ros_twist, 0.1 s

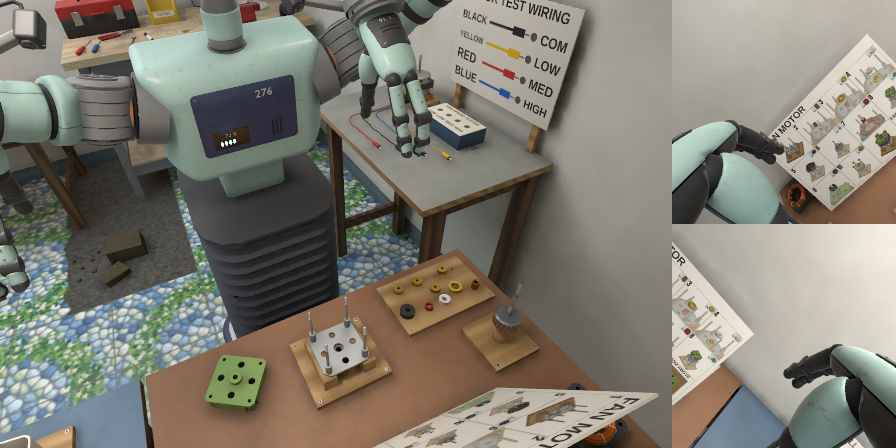R 494 -279 453, 0 0 -100, 100 0 0, 81, tips 13 -10 103, 18 89 104, 3 89 105. L 460 81 437, 0 0 -100, -100 0 0, 81, tips 13 10 103, 18 -89 104, 3 -90 105. Base. Camera 820 -140 664, -69 29 -66, 43 90 -5

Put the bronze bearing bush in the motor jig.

right_twist: {linear: {x: -0.017, y: 0.003, z: 0.007}, angular: {x: 0.00, y: 0.00, z: 0.00}}
right_gripper: {position: 0.081}
right_thumb: {thumb_x: 0.000, thumb_y: 0.000, thumb_z: 0.000}
right_index: {index_x: 0.000, index_y: 0.000, index_z: 0.000}
right_middle: {middle_x: 0.000, middle_y: 0.000, middle_z: 0.000}
left_twist: {linear: {x: -0.016, y: 0.003, z: 0.006}, angular: {x: 0.00, y: 0.00, z: 0.00}}
left_gripper: {position: 0.081}
left_thumb: {thumb_x: 0.000, thumb_y: 0.000, thumb_z: 0.000}
left_index: {index_x: 0.000, index_y: 0.000, index_z: 0.000}
left_middle: {middle_x: 0.000, middle_y: 0.000, middle_z: 0.000}
cmd_vel: {linear: {x: 0.000, y: 0.000}, angular: {z: 0.00}}
